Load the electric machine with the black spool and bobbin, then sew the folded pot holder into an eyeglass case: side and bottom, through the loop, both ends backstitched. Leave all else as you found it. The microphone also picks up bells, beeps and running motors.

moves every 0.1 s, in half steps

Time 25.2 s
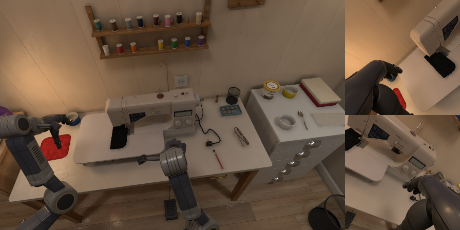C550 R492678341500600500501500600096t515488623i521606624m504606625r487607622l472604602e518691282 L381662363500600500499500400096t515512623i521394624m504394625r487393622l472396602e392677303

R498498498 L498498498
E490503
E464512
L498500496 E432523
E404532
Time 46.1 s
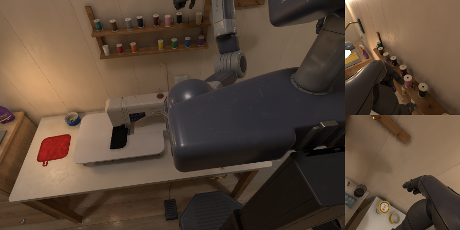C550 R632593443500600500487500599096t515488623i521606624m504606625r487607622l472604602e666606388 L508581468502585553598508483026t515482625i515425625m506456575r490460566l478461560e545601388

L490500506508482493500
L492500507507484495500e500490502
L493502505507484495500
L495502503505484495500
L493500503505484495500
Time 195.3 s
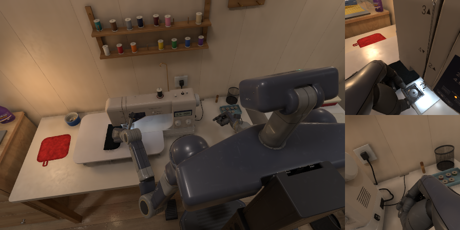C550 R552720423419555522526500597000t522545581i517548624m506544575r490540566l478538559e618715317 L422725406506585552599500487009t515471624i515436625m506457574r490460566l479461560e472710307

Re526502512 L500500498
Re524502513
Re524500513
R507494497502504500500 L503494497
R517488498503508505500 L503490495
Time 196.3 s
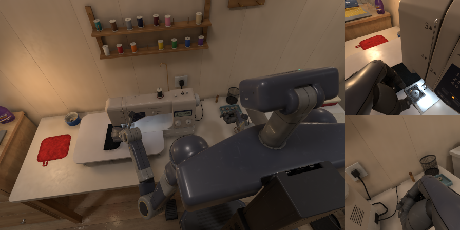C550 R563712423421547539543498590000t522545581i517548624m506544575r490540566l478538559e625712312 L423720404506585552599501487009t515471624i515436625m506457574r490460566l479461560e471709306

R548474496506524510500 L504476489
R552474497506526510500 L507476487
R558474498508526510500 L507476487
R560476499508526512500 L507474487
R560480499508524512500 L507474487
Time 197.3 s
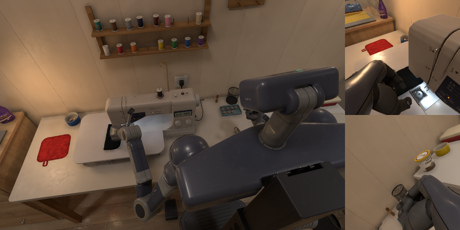C550 R593701425440527575578499563000t522545581i517548624m506544575r490540566l478538559e610701293 L426708399506585552599501487009t515471624i515436625m506457574r490460566l479461560e468707304

R543492501505516507500 L504484493
R533494501503510505500 L503488495
R516498499502504502500 L503494497
hold
hold
hold
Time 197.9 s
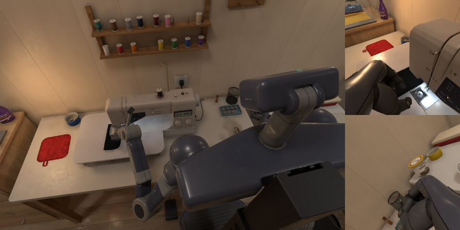C550 R599700426444524579582500558000t522545581i517548624m506544575r490540566l478538559e606700293 L426706398506585552599500487009t515471624i515436625m506457574r490460566l479461560e467706303

B497500500
B486502500
B472503500
B459504500
R503494488 B449506499
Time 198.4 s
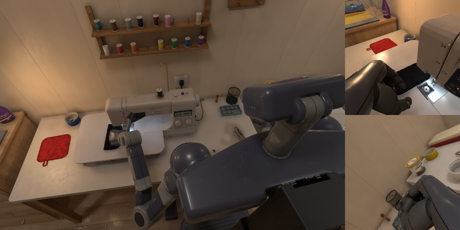C550 R599700418444524579582500558000t522545581i517548624m506544575r490540566l478538559e607699281 L427707391507585552599500487009t515471624i515436625m506457574r490460566l479461560e468706292

B443507499
B443506500
B448505500
B456505500
B467504500
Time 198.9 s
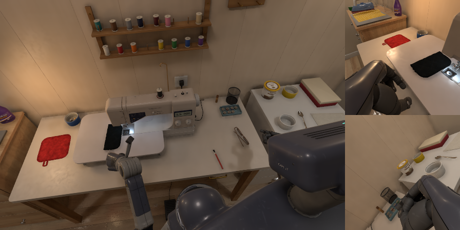C550 R604699385444524579582500558000t522545581i517548624m506544575r490540566l478538559e610700253 L431706357506585553599501487009t515471624i515436625m506457574r490460566l479461560e471706263

B480502500
hold
hold
hold
hold
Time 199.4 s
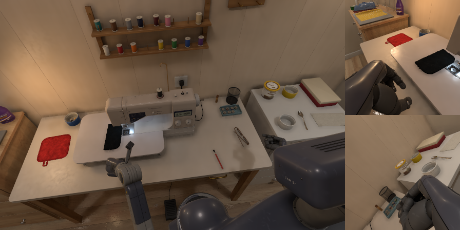C550 R604700381444524579582500558000t522545581i517548624m506544575r490540566l478538559e611700248 L431706353507585552599500487009t515471624i515436625m506457574r490460566l479461560e472706258

hold
hold
hold
hold
L516500501500508502500
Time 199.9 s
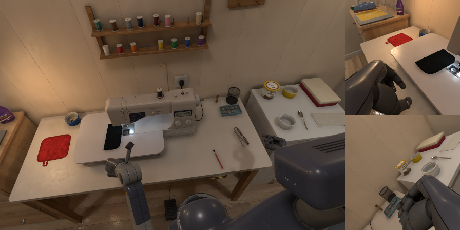C550 R604700380444524579582500558000t522545581i517548624m506544575r490540566l478538559e611700248 L431706353507585552599500487009t515471624i515436625m506457574r490460566l479461560e472706258

L533500501499516506500
L539498500498518508500
L539496500497518505500
L539498500497520505500
L541500501496522507500
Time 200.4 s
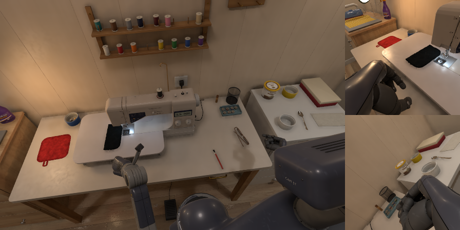C550 R604700380444524579582500558000t522545581i517548624m506544575r490540566l478538559e611700248 L441706353510587549595505470009t515471624i515436625m506457574r490460566l479461560e475707256

L543498501496522507500
L545496501498524508500
L547498500498524508500
L551500501496526507500
L555500502496528509500
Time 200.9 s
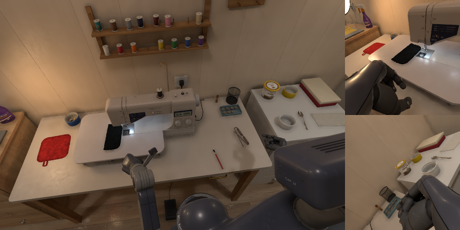C550 R604700380444524579582500558000t522545581i517548624m506544575r490540566l478538559e611700248 L454706354514589543586511449009t515471624i515436625m506457574r490460566l479461560e477707252

L557498500496530509500
L561498501496530509500
L563502501496532509500
L565502502496534509500
L569500502496534511500
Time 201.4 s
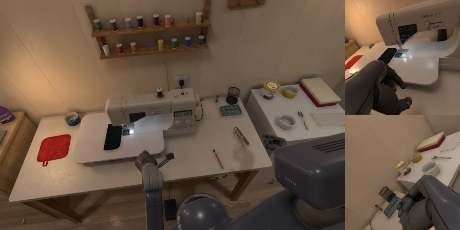C550 R604700380444524579582500558000t522545581i517548624m506544575r490540566l478538559e611700248 L470707354517592535565516426009t515471624i515436625m506457574r490460566l479461560e476706250

L571500501496534511500
L572498499496534511500
L569498501496536511500
L569498501496536511500
L569500501496534509500
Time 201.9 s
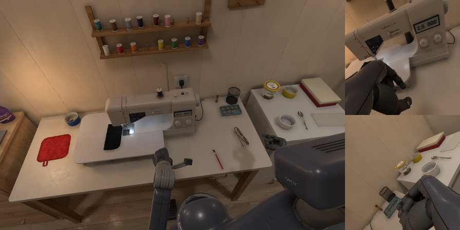C550 R604700380444524579582500558000t522545581i517548624m506544575r490540566l478538559e611700248 L489707355517595525535518408009t515471624i515436625m506457574r490460566l479461560e470703253

L566500500496532509500
L539500500497520505500
L513500499
L502500498500500500500
hold
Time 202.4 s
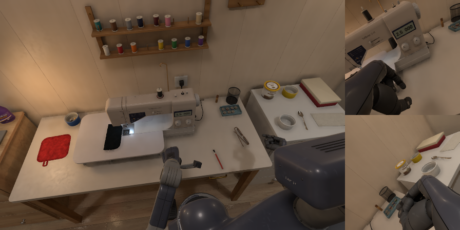C550 R604700380444524579582500558000t522545581i517548624m506544575r490540566l478538559e611700248 L498707355516597520520517404009t515471624i515436625m506457574r490460566l479461560e467702257

hold
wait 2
L503502497498500498500
L505506495498498498500
L508512493497498495500
L510514492497498493500
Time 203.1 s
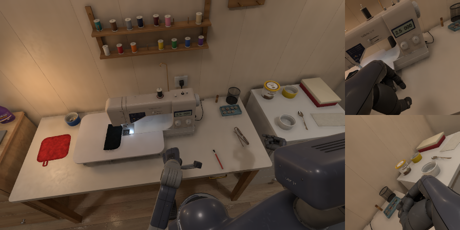C550 R604700380444524579582500558000t522545581i517548624m506544575r490540566l478538559e611700248 L499709354518597519521515403009t515471624i515436625m506457574r490460566l479461560e468702256

L512518490496496491500
L517520489496496491500
L519522488494496489500
L523522489495496487500e526512483
L529524488495496485500e534516485
